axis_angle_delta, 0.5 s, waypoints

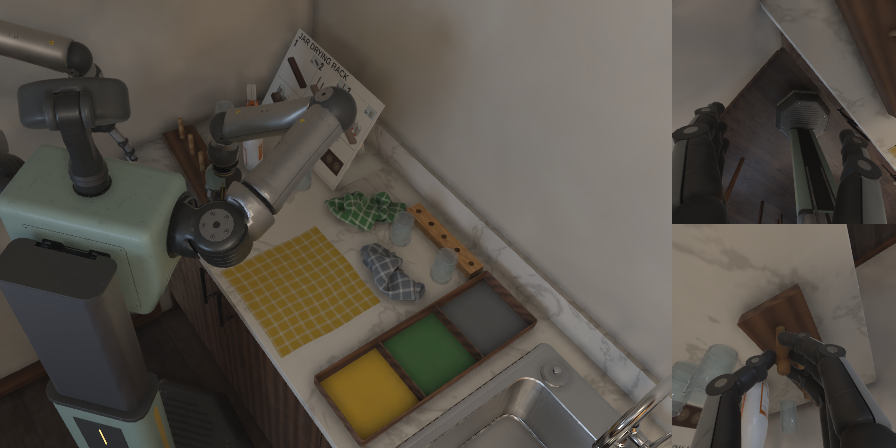R 458 -88 997, 25 14 -96, -34 94 5, 13, tips 0 -18 145, 23 2 146, 0 13 147, -23 6 146. L 432 221 1094, 0 0 -100, 0 -100 0, 126, tips 0 76 145, 23 -74 147, 0 -74 147, -23 -74 147. Base. Camera -668 -554 2320, 64 9 -76, 22 -97 8

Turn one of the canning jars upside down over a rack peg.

right position: 0.0 0.0 3.3; gripper: 4.1; thumb: 0.0 -1.6 0.0; index: 0.0 2.2 0.1; middle: 0.0 1.5 -0.1; ring: 0.0 2.2 0.1
left position: 0.0 0.0 0.0
base: 0.0 0.0 0.0
